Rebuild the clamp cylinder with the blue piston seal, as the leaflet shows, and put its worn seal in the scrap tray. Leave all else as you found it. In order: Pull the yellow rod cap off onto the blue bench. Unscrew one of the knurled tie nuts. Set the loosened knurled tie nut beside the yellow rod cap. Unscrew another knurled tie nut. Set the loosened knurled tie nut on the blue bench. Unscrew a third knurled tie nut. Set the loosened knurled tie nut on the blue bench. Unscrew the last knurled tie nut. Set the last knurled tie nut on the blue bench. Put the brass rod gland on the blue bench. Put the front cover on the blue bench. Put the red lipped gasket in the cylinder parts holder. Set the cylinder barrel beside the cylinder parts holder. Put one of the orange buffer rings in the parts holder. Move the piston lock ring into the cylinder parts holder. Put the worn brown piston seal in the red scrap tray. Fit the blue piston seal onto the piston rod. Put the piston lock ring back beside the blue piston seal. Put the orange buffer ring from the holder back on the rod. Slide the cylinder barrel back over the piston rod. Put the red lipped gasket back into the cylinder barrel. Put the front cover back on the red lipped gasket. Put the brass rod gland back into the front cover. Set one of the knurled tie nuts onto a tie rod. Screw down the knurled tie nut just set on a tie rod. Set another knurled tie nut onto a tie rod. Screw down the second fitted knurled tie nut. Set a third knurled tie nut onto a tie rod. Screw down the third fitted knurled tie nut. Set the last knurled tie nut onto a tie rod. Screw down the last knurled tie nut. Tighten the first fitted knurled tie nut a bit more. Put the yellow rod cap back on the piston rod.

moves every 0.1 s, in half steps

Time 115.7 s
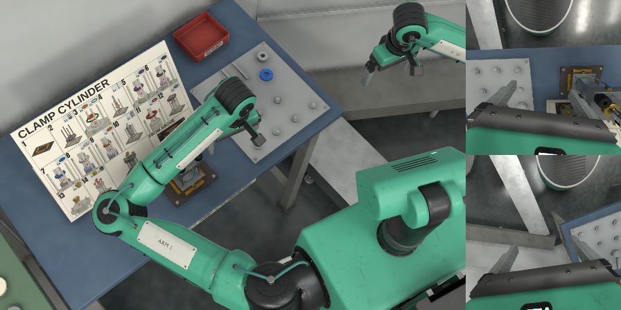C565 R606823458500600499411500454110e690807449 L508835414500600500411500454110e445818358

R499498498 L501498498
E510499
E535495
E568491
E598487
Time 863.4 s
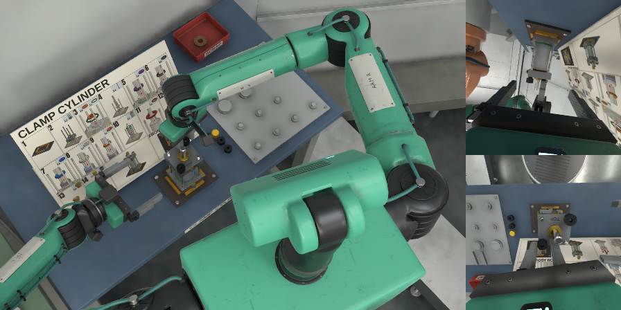C565 R479827409500600499434499425027e567755437 L456827385573520565433501574109e380776273

R504498499500500500490
R503498499
hold
hold
hold
R501498498500520500496
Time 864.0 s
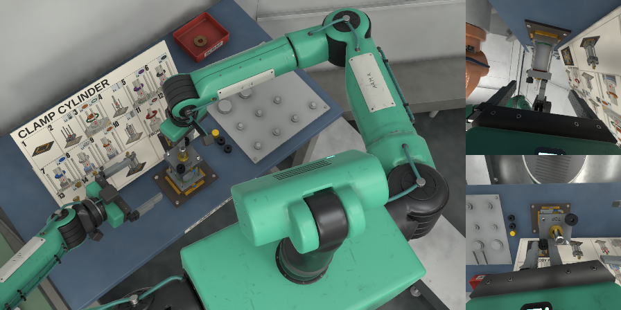C565 R479827409500600499434499425020e567755437 L456827385573520565433501574109e380776273

R501498498500550500500
R501498498500580500500
R501498498500602500500
R503498499500492500500
hold
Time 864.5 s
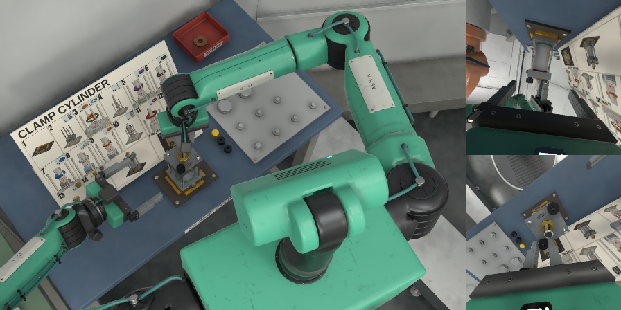C565 R479827409500600499409500458020e567757437 L456827385573521565433501574109e380776273

hold
hold
hold
R503498497500500500490
hold
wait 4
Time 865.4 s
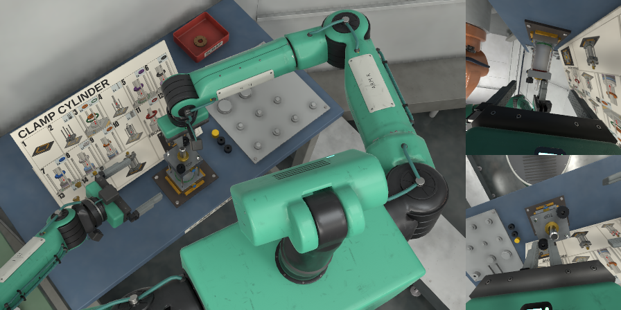C565 R479827409501600499415500447020e567756437 L456827385573520565433501574109e380776273

R503498499500508500500
R503498499500516500500
R503496497500520500500
R503496497500520500500
R503498499500520500500
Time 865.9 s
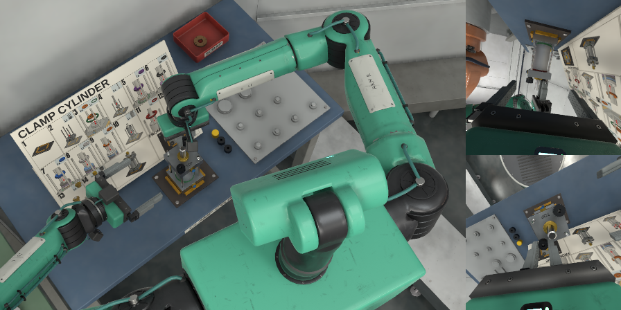C565 R479827409501600499409500458020e567757437 L456827385573520565433501574109e380776273

R503498499500520500500
R503498499500520500500
R503496499499518502500
R503496499499518502500
R503496499500520500500
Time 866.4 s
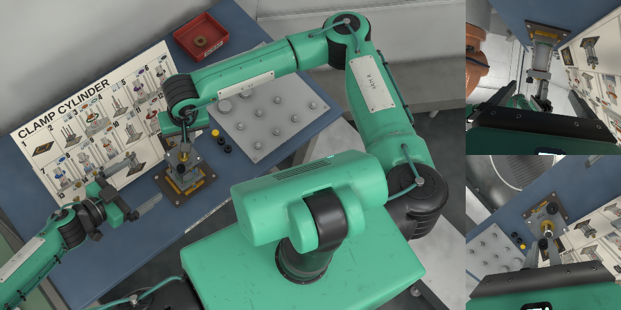C565 R479827409500600499404500474019e567758437 L456827385573520565433501574109e380776273

R503498499500520500500
R503498499500520500500
R503498499500520500500
R503498499500520500500
R503498499502514501500
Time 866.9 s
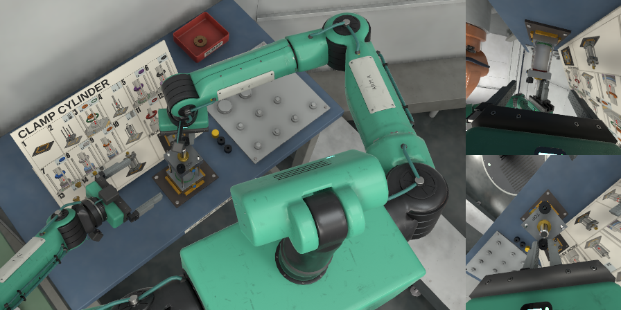C565 R479827409500600499400500491019e567758436 L456827385573520565433501574109e380776273

R503498499502510501500
R503498499500508500500
R503498499500508500500
R503498499500508500500
R503498499500508500500
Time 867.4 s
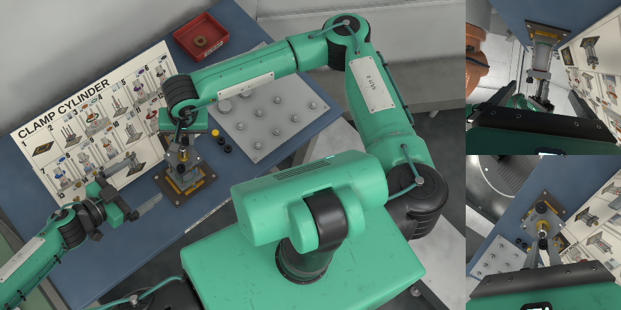C565 R479827409500600499400500498019e567759436 L456827385573520565433501574109e380776273

R503498499500508500500
R503498499500506500500
R503498499500506500500
R503498499500508500500
R503498497500508500500
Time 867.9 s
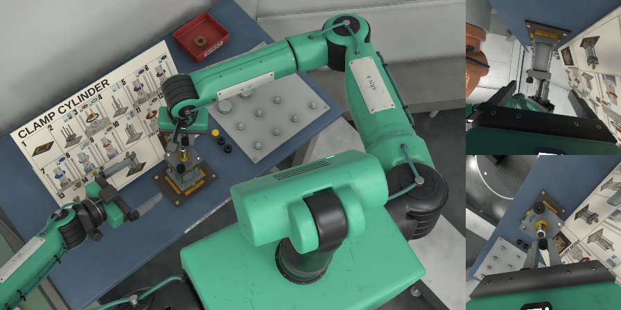C565 R479827409500600499400500504019e567759436 L456827385573520565433501574109e380776273

R503498497499508502500
R503498497499508502500
R503498499500508500500
R503498499500508500500
R503498499500508500500
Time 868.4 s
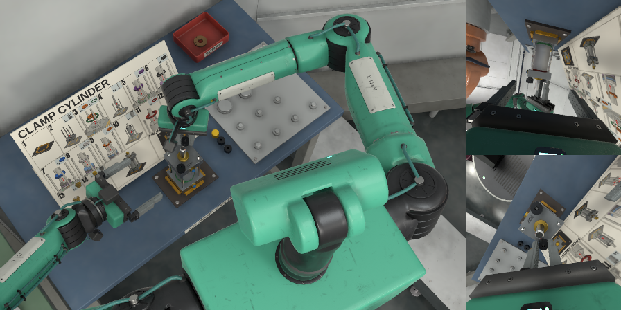C565 R479827409500600499400500510019e568759436 L456827385573520565433501574109e380776273

R501498498500508500500
R501500498500508500500
R501500498500508500500
R501500498500508500500
R501500498500508500500
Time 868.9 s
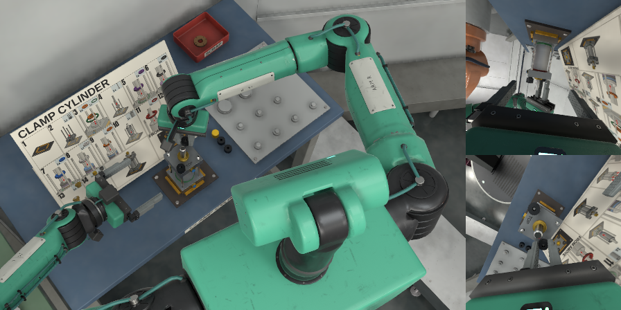C565 R479827409500600499401500516019e567760436 L456827385573521565433501574109e380776273

R501500498500508500500
R501500498499508502500
R501500498499508502500
R501500498500508500500
R501500498500508500500
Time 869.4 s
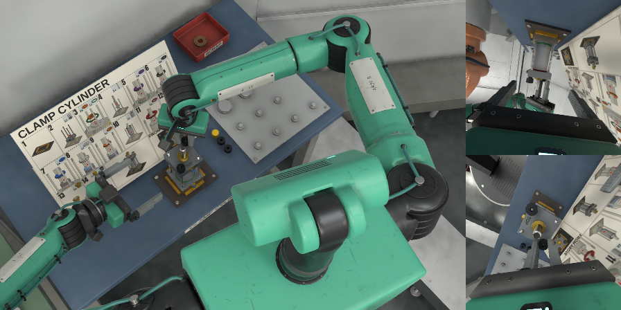C565 R479827409500600499402500521019e567760436 L456827385573521565433501574109e380776273

R501498498500508500500
R501498498500508500500
R501498498500508500500
R503498499499508502500
R503498499500500500500
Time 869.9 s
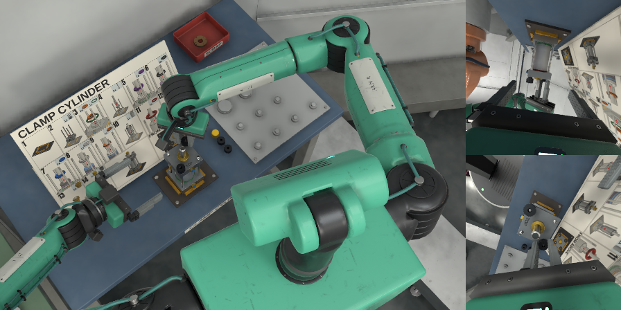C565 R479827409500600499404500526019e567760436 L456827385573520565433501574109e380776273

hold
hold
hold
hold
R503498499500500500515
R503498499500500500508
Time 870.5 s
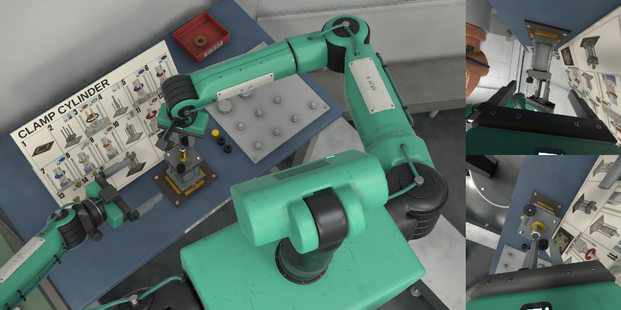C565 R479827409500600500403501526033e567760436 L456827385573520565433501574109e380776273

hold
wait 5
R503500499
hold
hold
hold
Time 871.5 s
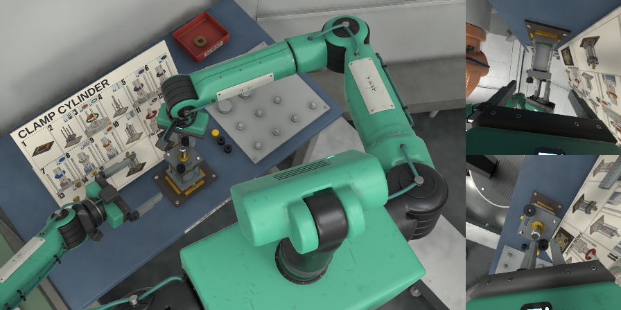C565 R479827409501600499403501525027e567760436 L456827385573520565433501574109e380776273

R503486499
R503472499
R504454499
R506444500500498500500
R513444506500492500500
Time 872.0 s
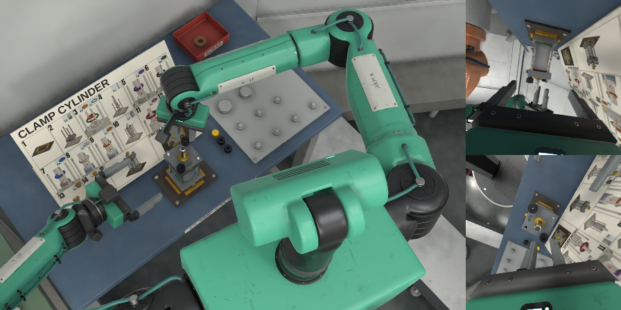C565 R479817409500600500403500524027e568756437 L456827385573520565433501574109e380776273

R519456513500482500504
R531476521500474500500
R540494526500468500500
R544504527500464500500
R542504527499462502500
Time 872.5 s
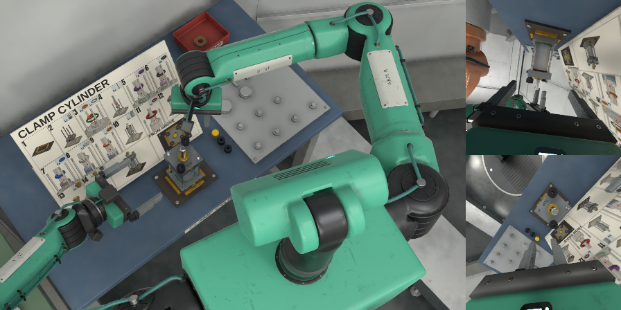C565 R488813416500600500400500497031e577752439 L456827385573521565433501574109e380776273

R540504526499464502500
R538504525500464500500
R535510522500464500500
R533514522500464500500
R532524524500464500500
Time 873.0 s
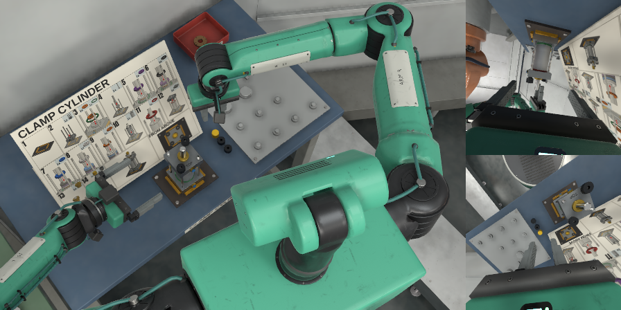C565 R497816422500600499406500465031e587752439 L456827385573520565433501574109e380776273

R530532525500466500500
R525552519500468500500
R520570511500472500500
R511582506500474500500
R506586502500476500500
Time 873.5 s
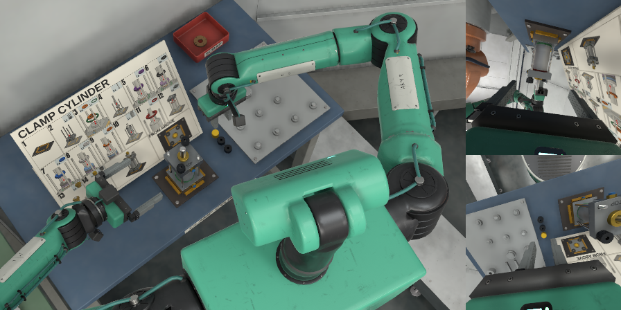C565 R501834426500600499420499440031e592758438 L456827385573521565433501574109e380776273

R505586497502484501500
R506584496
R506574500
R505562504
R503544503
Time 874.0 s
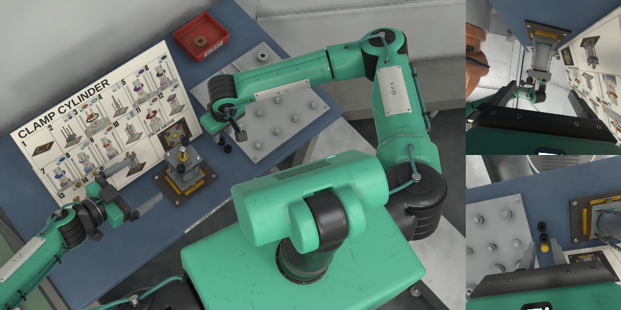C565 R502853427500600499423500437031e591769435 L456827385573521565433501574109e380776273

R503530499
R503514497
hold
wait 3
R501500498
R501504498
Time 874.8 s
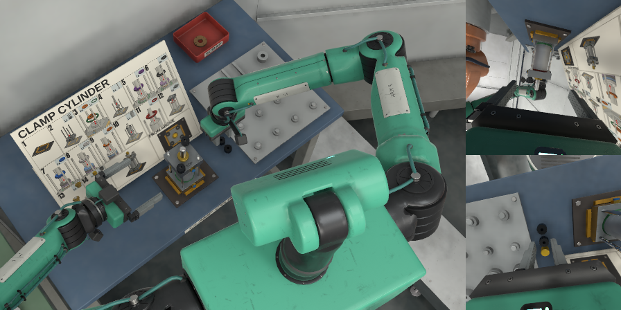C565 R502856427500600500422500437031e590771435 L456827385573521565433501574109e380776273

R501506498
R503506499
R503506499
R503508499
R502510501
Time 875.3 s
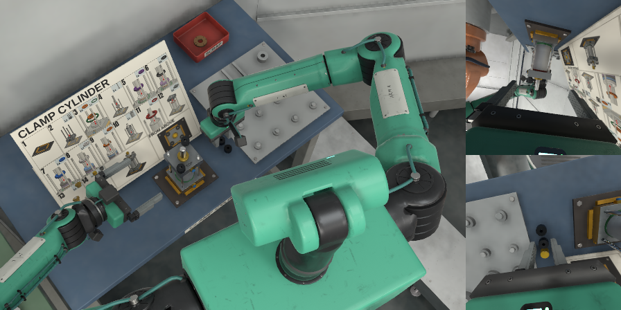C565 R502859426500600500422500437031e590772435 L456827385573521565433501574109e380776273

R500508500
R501504498
hold
R503500499
hold
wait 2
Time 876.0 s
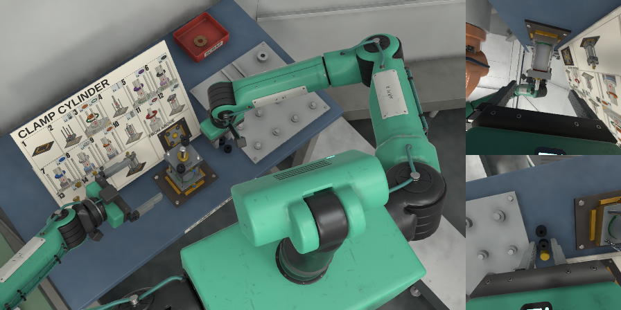C565 R502860427500600500422500437031e589773434 L456827385573521565433501574109e380776273

R501498498500500500482
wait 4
R503498499500500500492
hold
hold
R503486499
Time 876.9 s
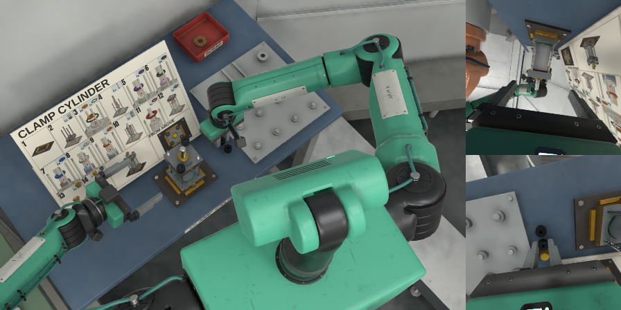C565 R502860426500600499422500437020e589773434 L456827385573521565433501574109e380776273

R503472499
R502456501
R504444501e503468510
R502428501
R501420498
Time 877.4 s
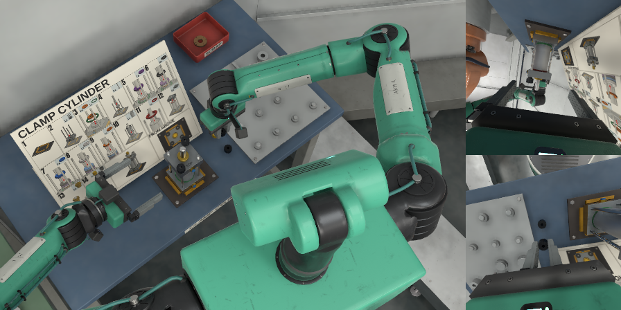C565 R502846427500600500423500437020e591766436 L456827385573520565433501574109e380776273

R501414492498506499500
R501416485498514499500
R502426482500524500500
R501436477500532500500
R498440474500536500500
